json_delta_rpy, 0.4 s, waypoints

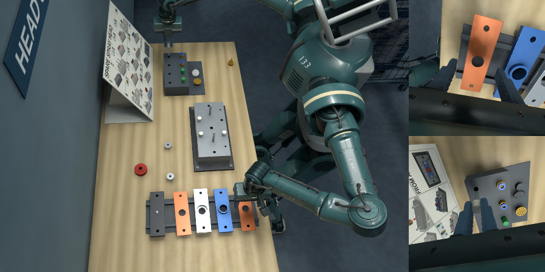R 574 -289 137, 0 0 -100, -99 -11 0, 14. L 263 383 57, 0 0 -100, 99 11 0, 66. Base. Camera 452 875 1179, -3 -56 -83, -100 -2 5

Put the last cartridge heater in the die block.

{"right": {"position": {"x": -45.1, "y": 64.4, "z": 26.5}, "rotation": {"roll": 0.0, "pitch": 0.2, "yaw": 0.0}, "grip": 0.00}, "left": {"position": {"x": 0.0, "y": -0.1, "z": 0.0}, "rotation": {"roll": 0.0, "pitch": -0.1, "yaw": 0.0}}}
